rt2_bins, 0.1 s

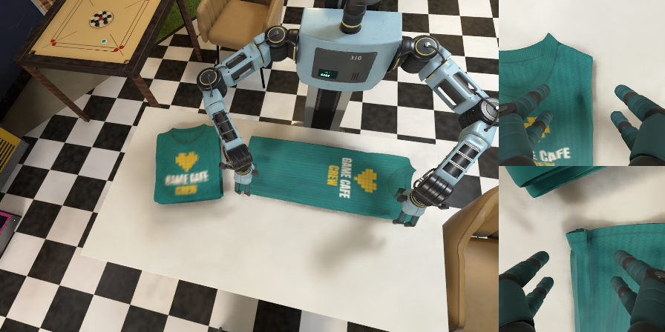R 515 -279 77, 0 0 -100, -100 4 0, 76, tips 18 -47 131, 19 46 132, -19 46 131, -19 -45 131. L 524 284 79, 0 0 -100, 100 -4 0, 76, tips 19 47 131, 19 -45 131, -19 -46 131, -19 46 131. Base. Camera 870 -95 1064, -39 -17 -91, -21 97 -10

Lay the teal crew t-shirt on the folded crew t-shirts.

0 121 137 131 128 128 116 71 128 128 128 128 128 128 128 128 128 128 128 128 127 120 131 128 128 115 72 128 128 128 128 128 128 128 128 128 128 128 128 128 128 128
